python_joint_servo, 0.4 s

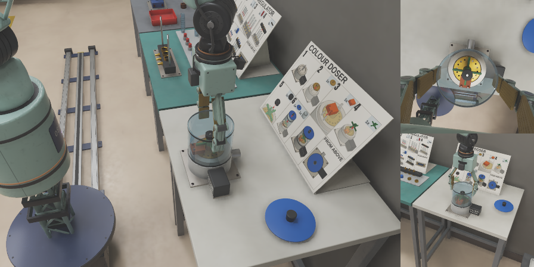R joints 27 32 116 0 32 152, 630 -302 150, 0 0 -100, 2 -100 0, 134. Torso joints 165. Base. Camera 426 -978 786, 18 71 -68, 97 -24 1
arm.servo_j([0.465, 0.556, 2.019, -0.008, 0.567, 2.659])
arm.gripper.move(0.134)
torso.move(0.165)
base.move(0.000, 0.000, 0.000)

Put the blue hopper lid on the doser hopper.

arm.servo_j([0.468, 0.557, 2.017, 0.002, 0.570, 2.648])
arm.gripper.move(0.158)
